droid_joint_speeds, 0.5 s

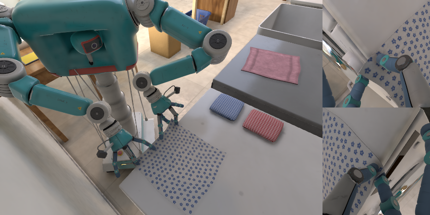R joints 87 -2 -95 61 47 -39 -99, 523 191 11, 54 45 -71, -69 -26 -68, 0, tips 0 -4 125, 75 0 122, 0 4 127, -75 0 122. L joints 54 63 -80 134 -147 106 141, 375 345 12, 41 50 -77, 38 67 64, 9, tips 0 9 124, 96 0 108, 0 -13 123, -95 0 110. Torso joints 451. Camera 768 296 572, -65 1 -76, 8 100 -6

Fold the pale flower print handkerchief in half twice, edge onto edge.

[0.00, 0.00, 0.00, 0.00, 0.00, 0.00, 0.00, 1.00, 0.000, 0.000, 0.000, 0.000, 0.000, 0.000, 0.000, 0.000, 0.000, 0.000, 0.000, 0.000, -0.01, -0.03, -0.01, 0.01, -0.02, 0.03, 0.03, 1.00, 0.000, -0.015, -0.002, 0.000, 0.000, 0.000, 0.000, 0.017, 0.001, 0.000, 0.000, 0.000, 0.000]
